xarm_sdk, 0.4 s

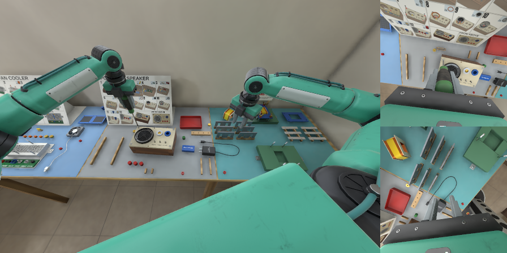R 424 -373 188, 0 0 -100, -94 -34 0, 30. L 666 81 235, 3 0 -100, -38 -93 -1, 29. Base. Head -20 49. Camera 128 -28 618, 62 -23 -75, -34 -94 0
right.set_servo_cartesian([424.1, -373.2, 188.3, 179.8, 0.2, -70.2])
right.set_gripper_position(231)
left.set_servo_cartesian([666.1, 80.6, 234.7, -179.3, -1.6, -22.1])
left.set_gripper_position(222)
base.move(0.0, 0.0, 0.0)
head.move(-20.1, 48.7)

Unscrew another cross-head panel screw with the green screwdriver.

right.set_servo_cartesian([424.1, -373.3, 188.0, 179.8, 0.3, -70.2])
left.set_servo_cartesian([663.2, 78.0, 235.1, -179.6, -1.3, -75.0])
left.set_gripper_position(0)
base.move(-0.1, -0.2, 0.0)
head.move(-20.2, 48.7)
